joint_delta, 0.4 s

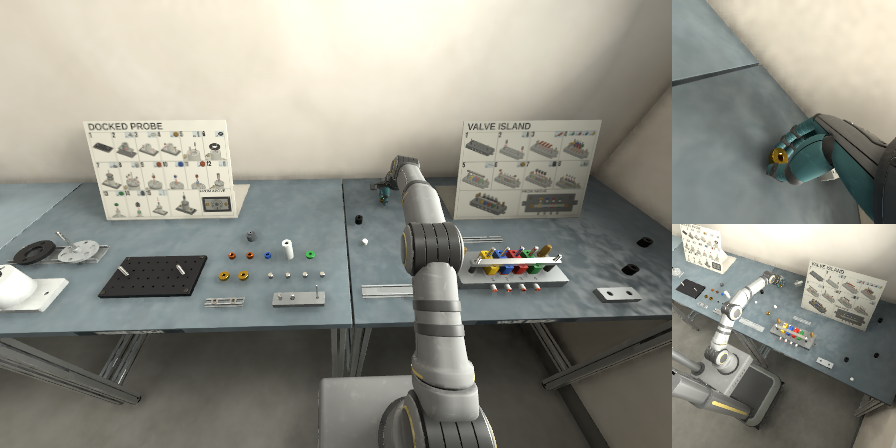R joints 1 50 -7 53 12 41 -11, 696 -33 14, 0 0 -100, 100 0 0, 18, tips 12 25 105, 18 56 106, 3 56 105. Torso joints 425. Base. Camera 22 156 551, 72 -2 -70, -3 -100 0

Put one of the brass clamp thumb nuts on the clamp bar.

R543453538535518519416485t501511497i499492498m500497499 B500500500
